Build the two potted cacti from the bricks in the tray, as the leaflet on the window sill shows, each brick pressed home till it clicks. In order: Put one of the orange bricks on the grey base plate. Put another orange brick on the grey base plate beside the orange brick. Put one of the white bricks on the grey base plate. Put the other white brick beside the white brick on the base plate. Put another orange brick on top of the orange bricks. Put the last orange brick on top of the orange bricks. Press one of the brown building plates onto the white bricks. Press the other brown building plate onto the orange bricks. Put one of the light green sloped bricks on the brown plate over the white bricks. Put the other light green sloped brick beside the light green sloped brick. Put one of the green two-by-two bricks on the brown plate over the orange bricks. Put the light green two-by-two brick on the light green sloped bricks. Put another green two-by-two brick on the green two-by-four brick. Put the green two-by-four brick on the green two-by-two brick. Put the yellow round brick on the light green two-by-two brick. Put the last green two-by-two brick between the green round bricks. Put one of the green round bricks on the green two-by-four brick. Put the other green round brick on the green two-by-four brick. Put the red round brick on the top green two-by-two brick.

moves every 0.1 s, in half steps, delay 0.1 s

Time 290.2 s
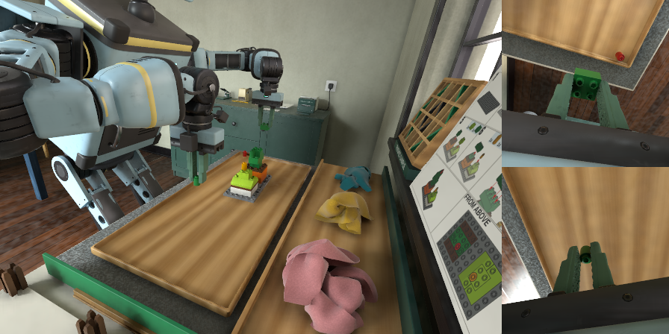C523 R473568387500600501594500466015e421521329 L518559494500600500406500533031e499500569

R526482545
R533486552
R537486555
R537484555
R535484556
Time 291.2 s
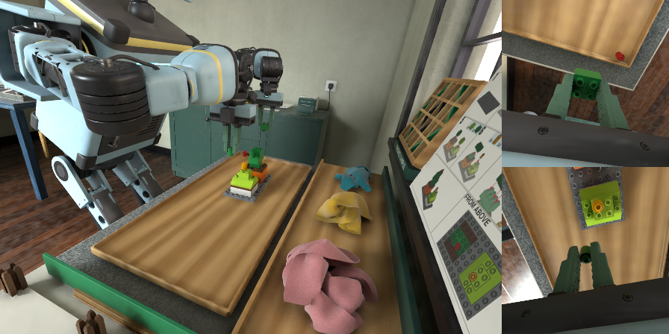C523 R491559416499600500594501466015e449518351 L518559494500600500406500533031e499500569

R534492561
R536496565499498498500
R539500565
R539498565
R539498565
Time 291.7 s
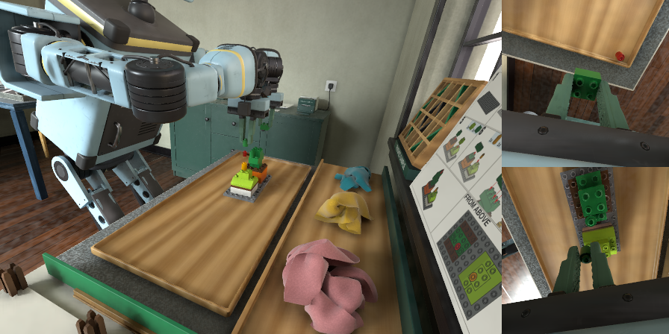C523 R501558434499600500594500466015e460516368 L518559494500600500406500533031e499500569

R540500564e526486568
R540506560
R533512552
R519518533
R504524511
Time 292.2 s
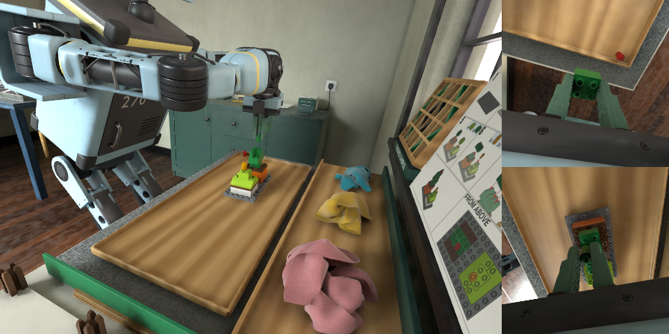C523 R511559450499600500594500466015e466514387 L518559494500600500406500533031e499500569

R497526499
R497524495
R498518497
R499512498
R499506498
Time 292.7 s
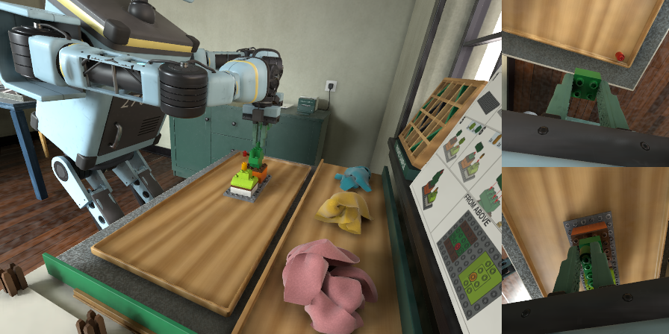C523 R511565450500600500594500466015e466517387 L518559494500600500406500533031e499500569

hold
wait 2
R498502501
R497504499
R497506499
R497504499
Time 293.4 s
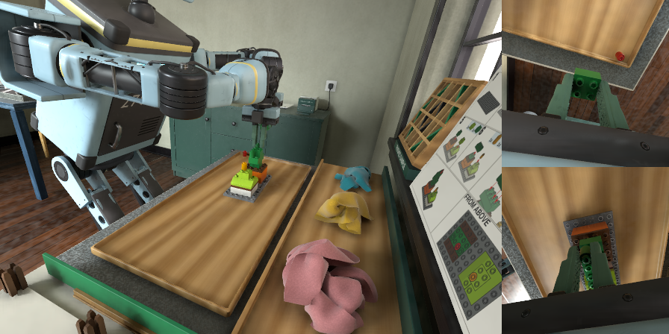C523 R510566449500600500594500466015e466518387 L518559494500600500406500533031e499500569

R497502499
R499502498
R499504498
hold
hold
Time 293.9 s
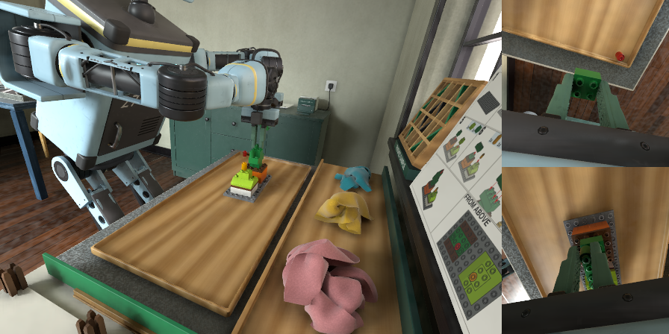C523 R510567449500600500594500466015e465519386 L518559494500600500406500533031e499500569

hold
R501500497
hold
R502500499
hold
hold
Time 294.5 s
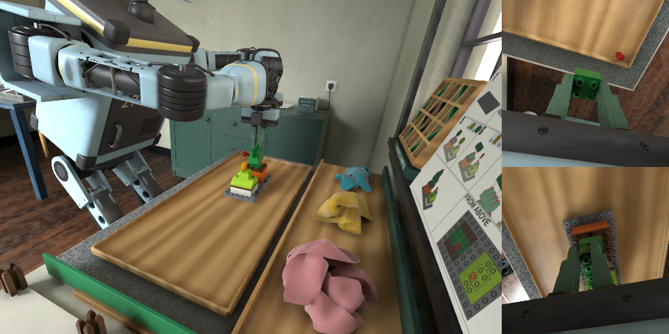C523 R510567449500600500594500466015e465519386 L518559494500600500406500533031e499500569

hold
R500504500
R500506500
R500508500
R500508500
hold
R500506500
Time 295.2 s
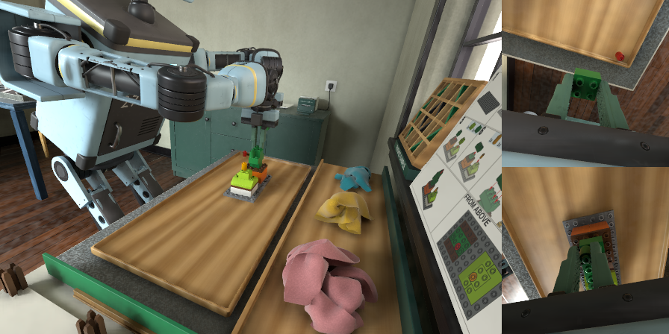C523 R510568449500600500594500466015e465519386 L518559494500600500406500533031e499500569

hold
R500506500
hold
R500508500
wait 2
R500500500
hold
R499500498
R499500498500500500515
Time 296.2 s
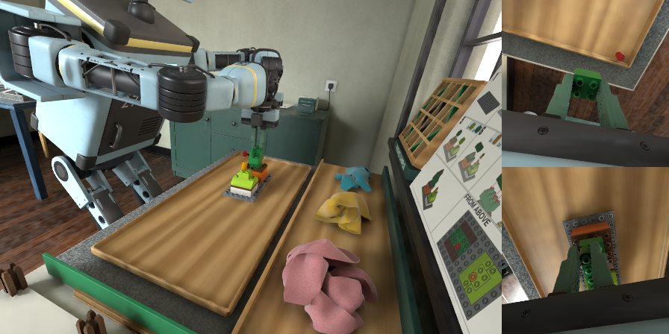C523 R510568449500600500594500466015e465520386 L518559494500600500406500533031e499500569

R500500500500500500513
hold
hold
hold
hold
R500490500
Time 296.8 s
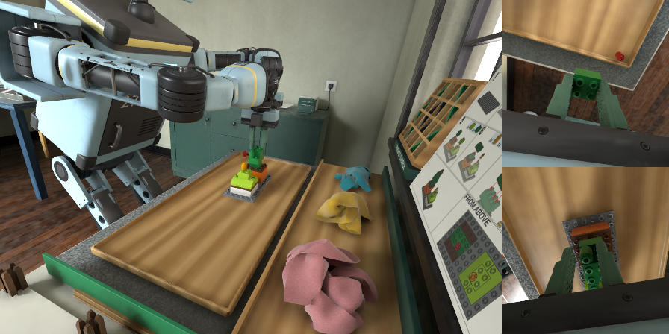C523 R510568449500600500594500466028e465520386 L518559494500600500406500533031e499500569

R501478502
R501470502
R500464500
R497462499
R492464495
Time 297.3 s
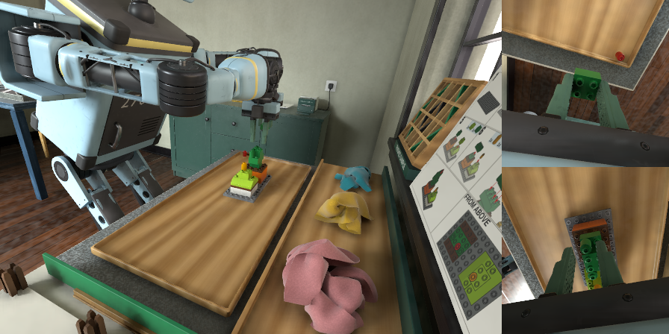C523 R510561449500600500594500467028e466517386 L518559494500600500406500533031e499500569

R481468476500502500500
R469476456
R457482439500508500500e479482426
R450486432501516502540e472472417
R448486431501518502540
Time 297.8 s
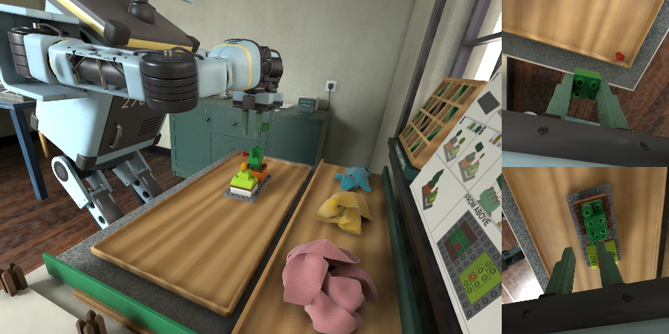C523 R502554438501600500593500462028e463513375 L518559494500600500406500533031e499501569

R447488434500518500540
R445492435499518503540
R444494433499518503540e455482429
R442496430500518500536e446468425
R441494428500518500500
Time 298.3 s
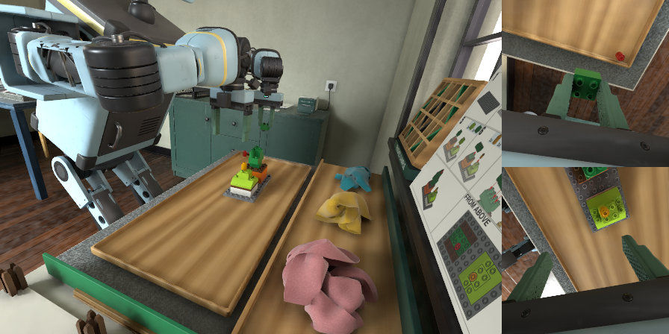C523 R487552420500600500585500447096e453510354 L518560494500600500406500533031e498501569

R442490430501518502500
R441492432499518503500
R441490432498518501500
R441490432499518503500e423492445
R441492432501516502500
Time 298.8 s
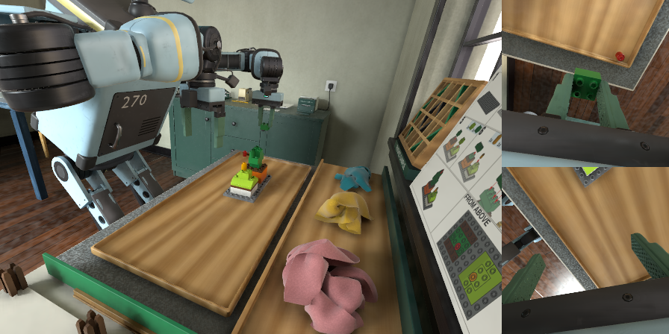C523 R471549400500600500574500433110e435507336 L518559494500600500406500533031e498501569

R442494434500516500500
R443496439498516501500
R450496446498514501500
R462498460501510502500
R474500471501506502500
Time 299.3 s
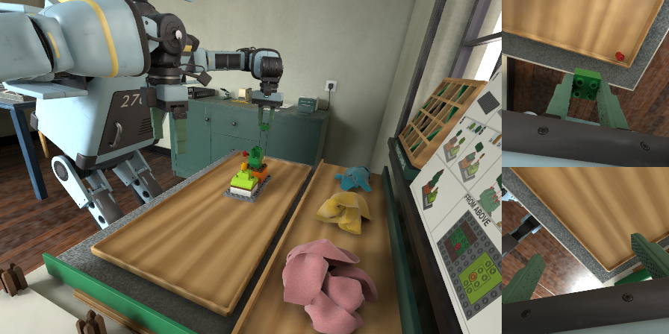C523 R457548385501600500564500424110e412506324 L518559494500600500406500533031e498500569

R487500487
R498500497498502501500
hold
hold
L497500479
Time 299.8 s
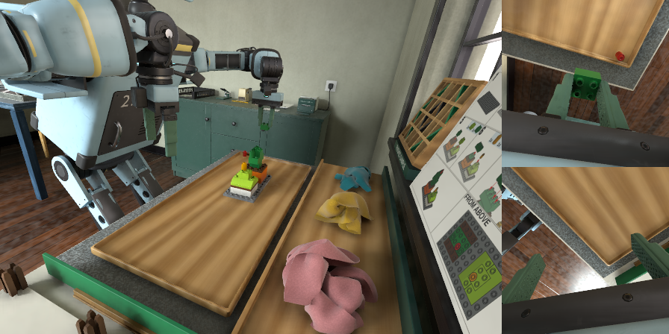C523 R454548381500600500562500421110e406507322 L518559494500600500406500533031e498500569

L492500456
R499500498 L489500439
L487500431
L487498427
L487498424
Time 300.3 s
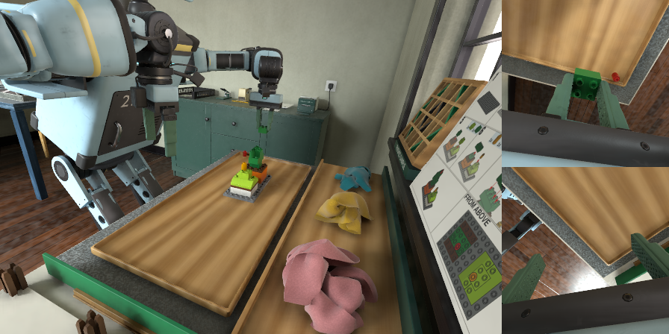C523 R454548381500600500562500421110e406506322 L515559480500600500406500533031e505500559

L486498422e528490425
Re496496498 L485498420
L485494420500502500500
L489494418
L488502421
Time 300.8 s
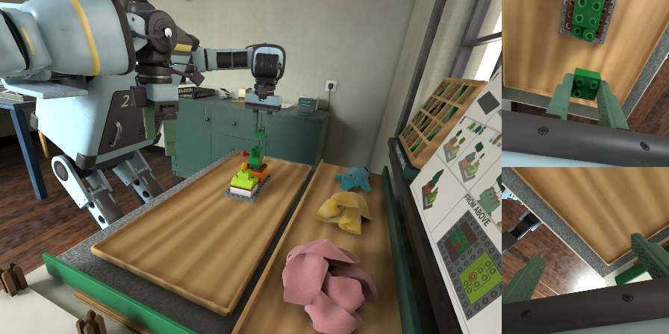C523 R454547381500600500562500421110e406506322 L512558458499600500406499534031e513497537

L488502426
L490508441
L492512456
L495512473
L496508486
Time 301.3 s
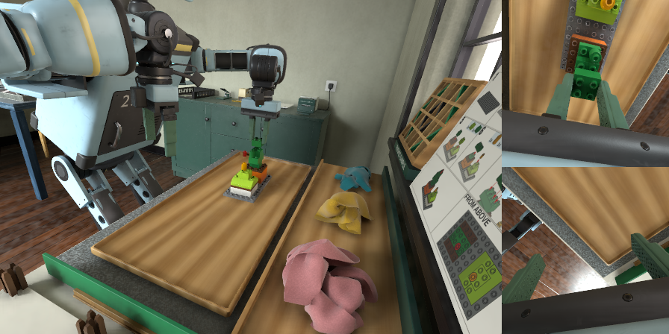C523 R454547381500600500562500421110e406506322 L509560442499600500406499534031e515499519

hold
L499502498
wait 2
L501500502
L500502504
hold
